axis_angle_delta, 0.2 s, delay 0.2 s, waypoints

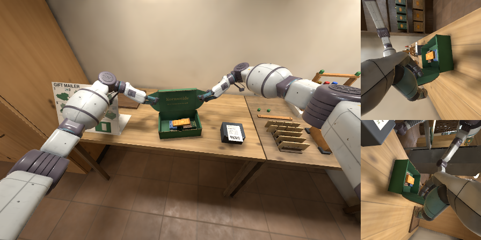R 883 -230 961, 49 63 -60, -78 62 0, 44, tips 21 25 154, 30 91 155, 6 90 155. L 883 103 959, 59 -53 -61, 66 75 0, 45, tips 21 -25 153, 30 -90 155, 6 -91 155. Base. Head -6 45. Camera 192 -8 1455, 70 -7 -71, -10 -99 0

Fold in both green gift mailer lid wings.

right position: 0.0 0.2 0.0; rotation: 0.56 -0.48 0.68 1.0; gripper: 3.2; thumb: 0.0 0.6 0.0; index: 0.0 -0.6 0.0; middle: 0.0 -0.6 0.0
left position: 0.0 0.2 0.0; rotation: 0.18 -0.13 -0.97 0.4; gripper: 3.4; thumb: 0.0 -0.6 0.0; index: 0.0 0.8 0.0; middle: 0.0 0.0 0.1
base: -0.1 0.0 0.0
head: -0.3 0.0
